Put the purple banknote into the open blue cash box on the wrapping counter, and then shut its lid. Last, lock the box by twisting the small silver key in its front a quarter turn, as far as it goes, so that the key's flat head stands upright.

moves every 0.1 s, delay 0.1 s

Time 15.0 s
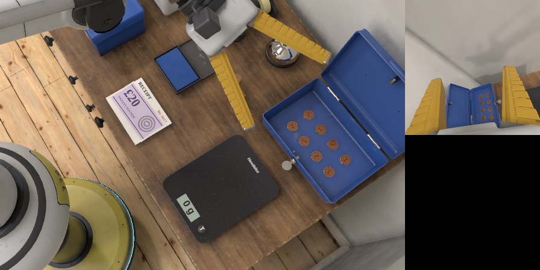C572 R531652316569550448428540443111e395596293

hold
R500502500
R500506500e500506500
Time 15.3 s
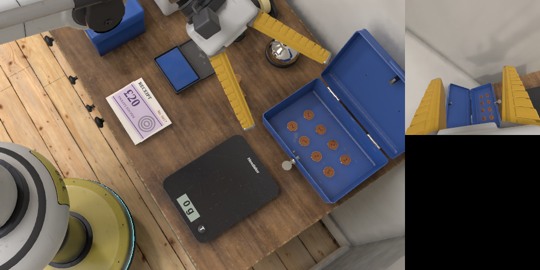C572 R531652316569550447428540443111e395596293

R500512500e500513500
R500518500e500519500
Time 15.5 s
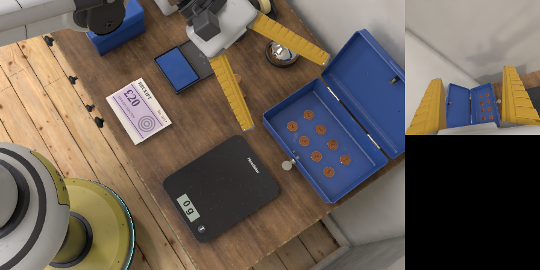C572 R531655316569550447428540443111e395598293

R500522500e500521500
R500527500e501521501
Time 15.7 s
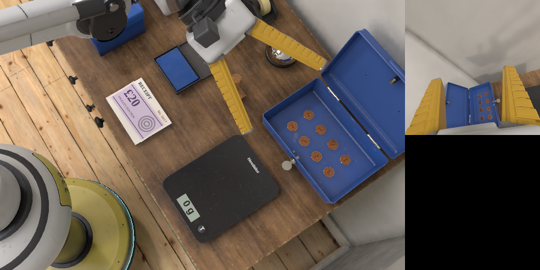C572 R531659315569550447428540443111e395603293

R500524500e501520501
R500521500e500520500
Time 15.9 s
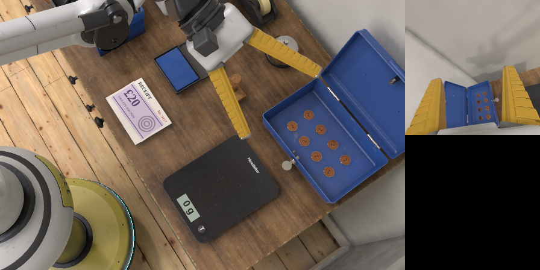C572 R532665315569550447428540443111e395607293

R500520500e500520500
R500519500e500520500
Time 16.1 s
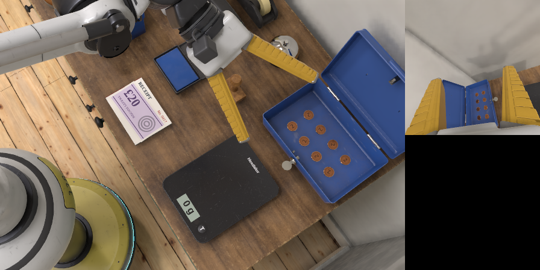C572 R531670315569550447428540443111e395612293

R500519500e500520500
R500520500e500520500
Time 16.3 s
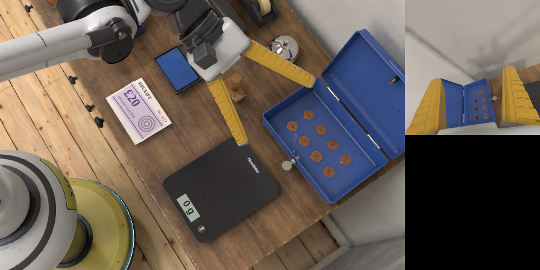C572 R531674315569550447428540443111e395616293

R500519500e500520500
R500520500e500520500
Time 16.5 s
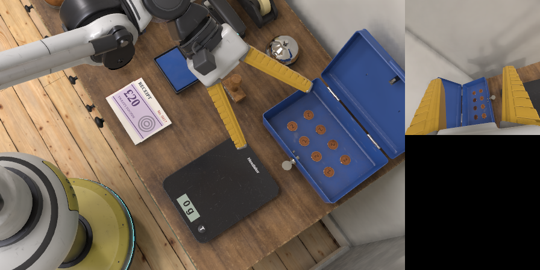C572 R532678316569550447428540443111e395620293

R500520500e500521500
R500520500e500521500
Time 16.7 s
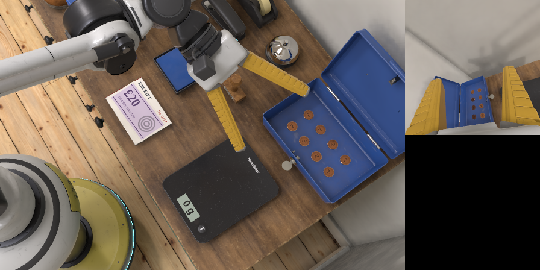C572 R531683315569550447428540443111e395625293

R500521500e500521500
R500520500e500520500
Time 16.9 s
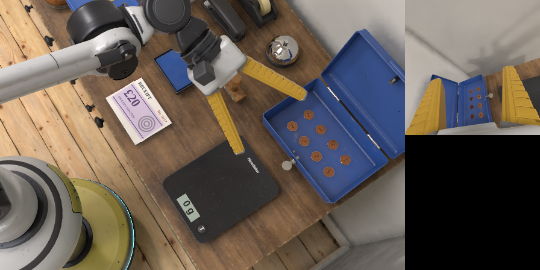C572 R531687315569550447428540443111e395630293

R500519500e500520500
R500515500e499520499
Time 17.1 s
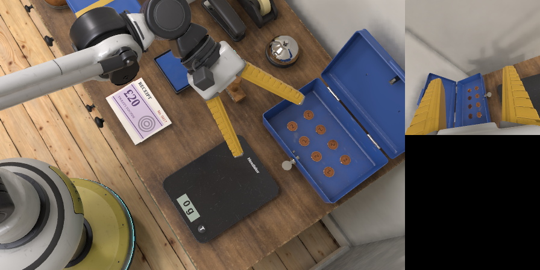C572 R532691316569550447428540443111e395634293

R500510500e498517499
R500505500
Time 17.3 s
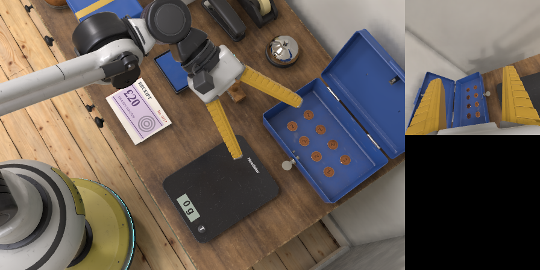C572 R532694316569550447428540443111e395638293

hold
hold
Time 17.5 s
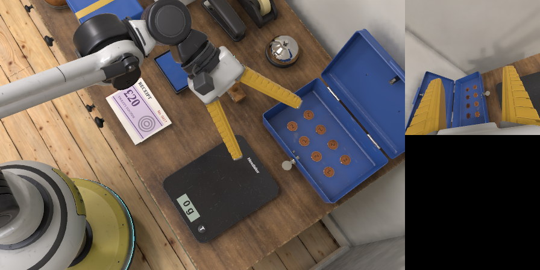C572 R532694315569550447428540443111e395638293

hold
hold
R489508506499495504460
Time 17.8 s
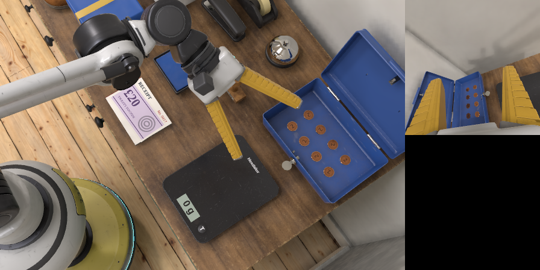C572 R532694316569550447428540443111e395638293

R476517513498489508460
R464524518497483511460
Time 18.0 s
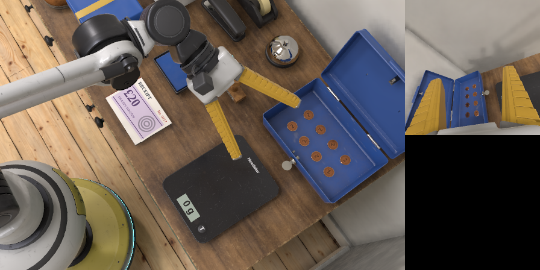C572 R528696317570552450430537439111e391638291

R458529522496479513500
R455531523495477513500
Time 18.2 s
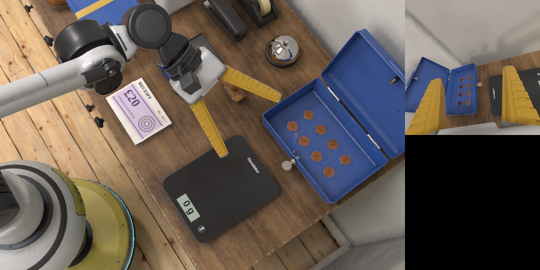C572 R520702322572556459436529429108e384639286

R455531524495476513460
R454531524496475513471
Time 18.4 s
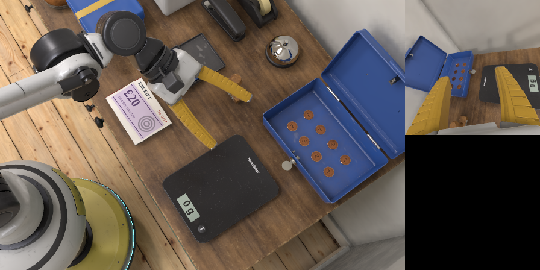C572 R510709327573561468447520417072e378640280

R456530523496476511500
R457530523496476510500
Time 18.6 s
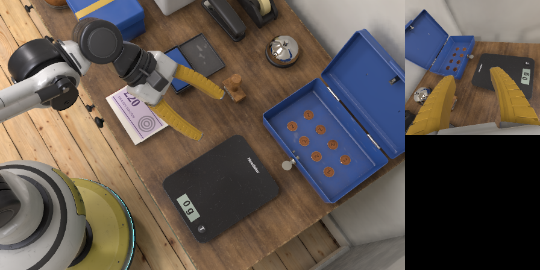C572 R500715332572566479462513408067e373642274

R460529522497477509500
R462529521497478508500
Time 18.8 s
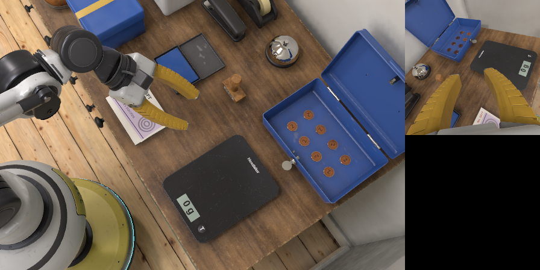C572 R491721337571570489477508403047e370643269

R463529519497478506500
R467529518497479505500
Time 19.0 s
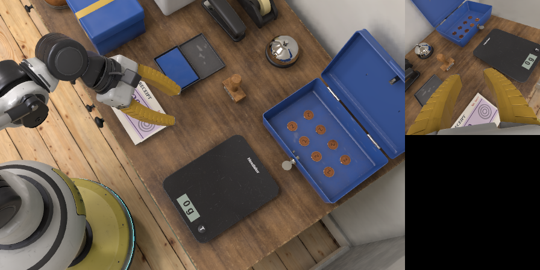C572 R483728341568573498493504400047e368645265

R470529517498481505500
R475529515499484504500
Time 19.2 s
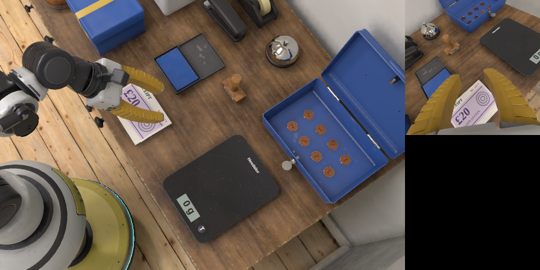C572 R476734344566575506508501400047e368646262

R478530513499486503500
R482526510499489503500
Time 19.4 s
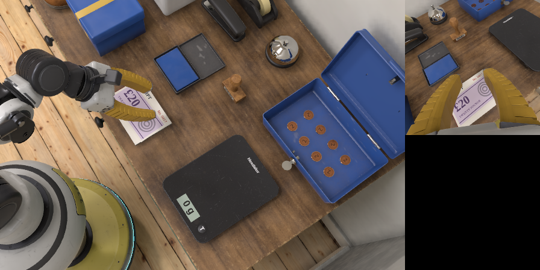C572 R471740347564576513519501402047e369646262

R487519508499492503500
R493510504
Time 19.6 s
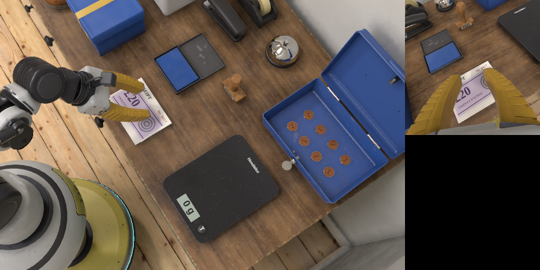C572 R467746349562577516526500403047e371645263

hold
hold
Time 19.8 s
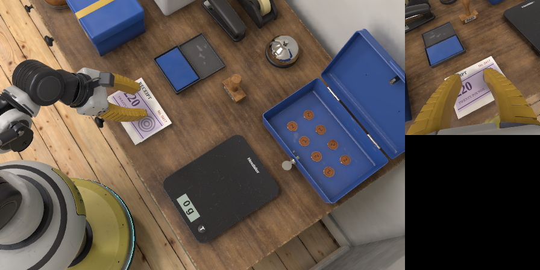C572 R466747350561578517528500404047e371645263

hold
R500501500500499500500
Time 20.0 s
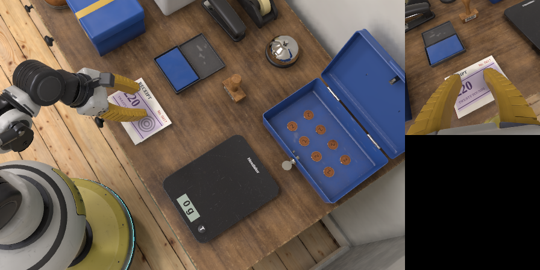C572 R466747350560578517528500404047e371645263

R500503499500499501500
R500504498500499501500
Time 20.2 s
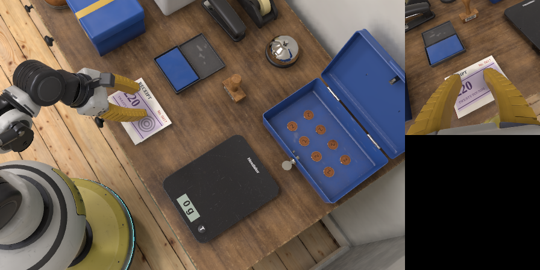C572 R466747350560578518529500404047e371645264

R500505497500499501500
R500505497500498501500
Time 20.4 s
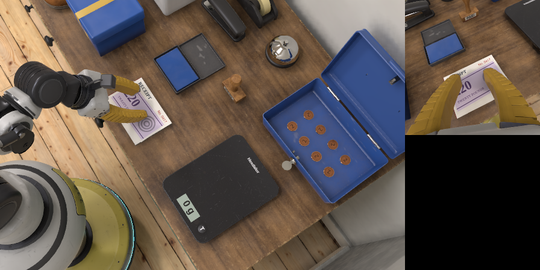C572 R466748350559578518529500404047e371645264

R500505497499498502500
R500506497
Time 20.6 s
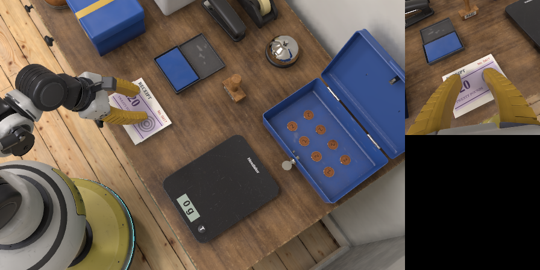C572 R466750349558579519531500405047e370644265

R500505498
R500505499
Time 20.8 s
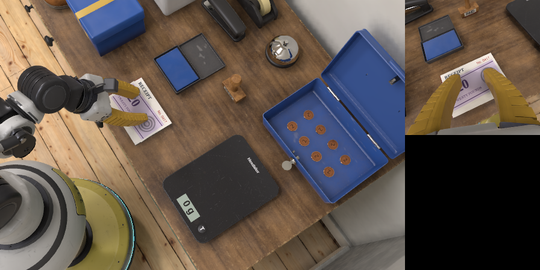C572 R466751348557580519531500405047e371644266

R500506500
R500506500
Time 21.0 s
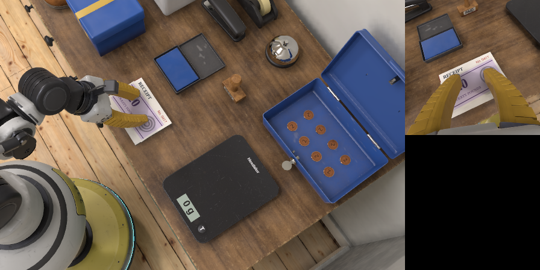C572 R466752348557580519531500405047e372644267

R499505500
R500505500
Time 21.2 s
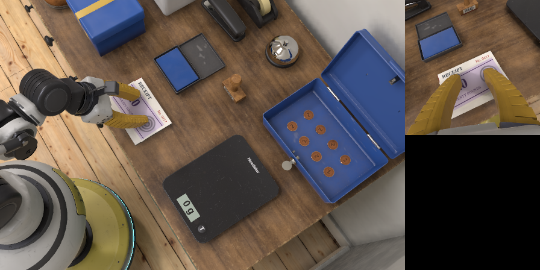C572 R466753348557580519531500405047e372643268

R500505500
R500500500
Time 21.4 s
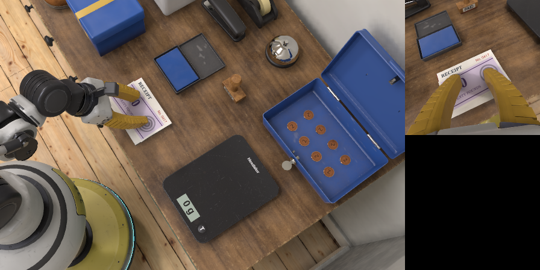C572 R466754348558580519531500405047e373643268

hold
hold
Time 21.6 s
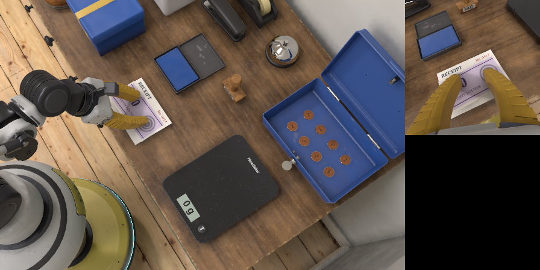C572 R466754348557580519531500405047e373643268

hold
hold
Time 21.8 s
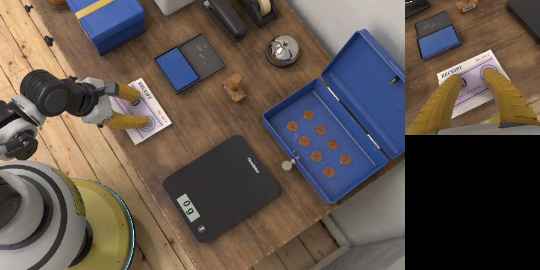C572 R466754348557580519531500405047e373643268

hold
R500501500500499500490
R500502500500499500490
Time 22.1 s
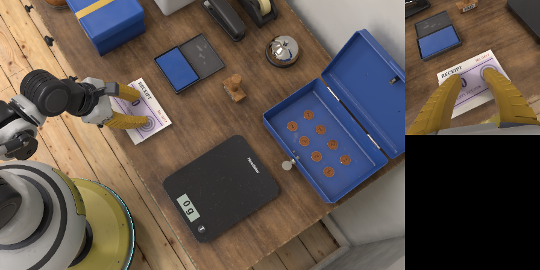C572 R466754348557580519532500405047e373643268

R501503500500500500490
R501503500
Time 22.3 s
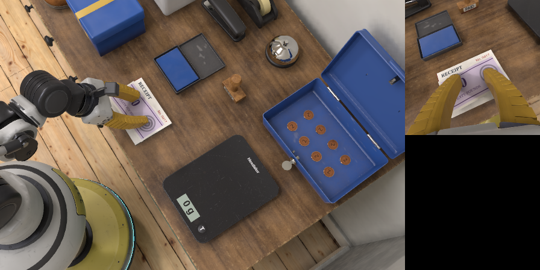C572 R466754348557580519532500405039e373643268

R500503499500500501490
R500504499500500501490
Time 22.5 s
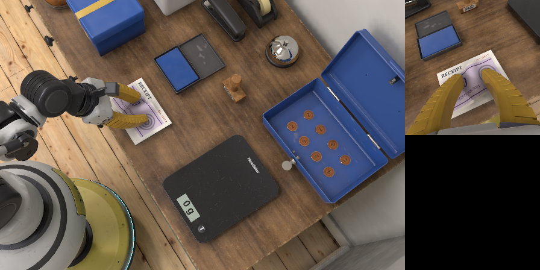C572 R466754348557580519532500405038e373643268

R500504500500500500490
hold
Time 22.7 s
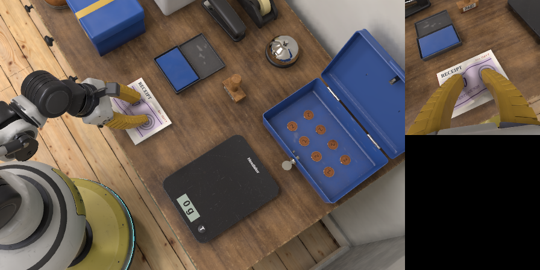C572 R466754348557580520532500405038e373643269

hold
R501504500500501500490
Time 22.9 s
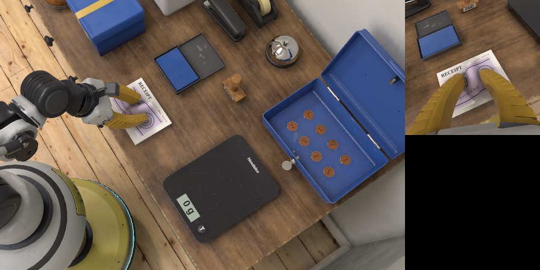C572 R466754348557580520532500405030e373643268

R501504500500501500490
R500503500500500501490
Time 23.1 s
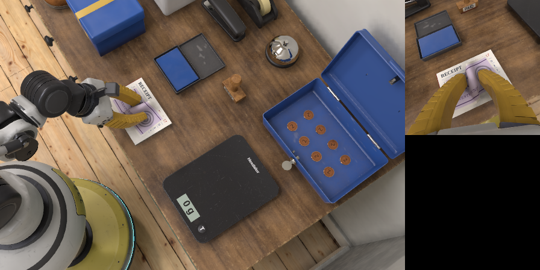C572 R466754348557580519531500405022e373643269

R500503500500500501490
R500503500500500500492
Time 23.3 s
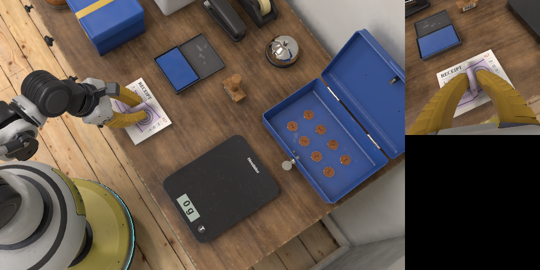C572 R466754348557580519532500405014e373643269

R500503500500500500493
R500503500500500500495
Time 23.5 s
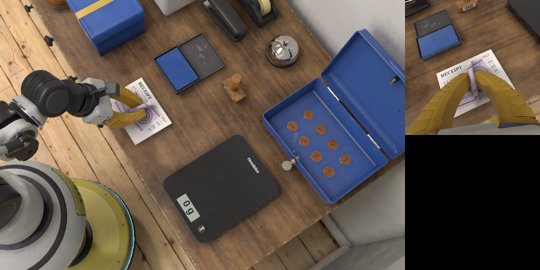C572 R466754348557580519532500405007e373643269

hold
hold
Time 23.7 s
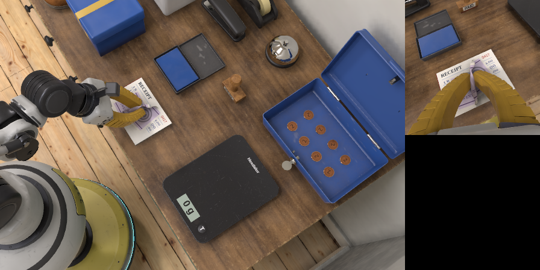C572 R466754348557580519532500405002e373643269

hold
hold
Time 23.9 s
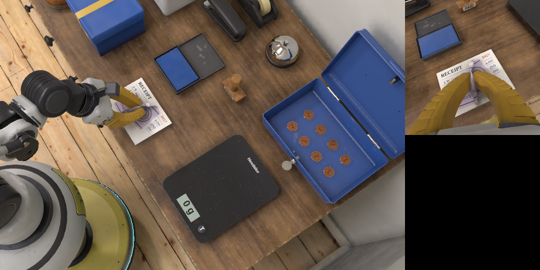C572 R466754348557580519532500405002e373643269

hold
hold
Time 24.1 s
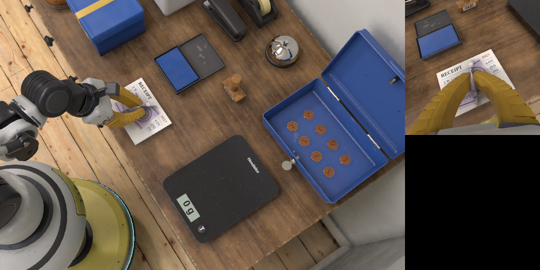C572 R466754348557580519532500405002e373643269

hold
hold
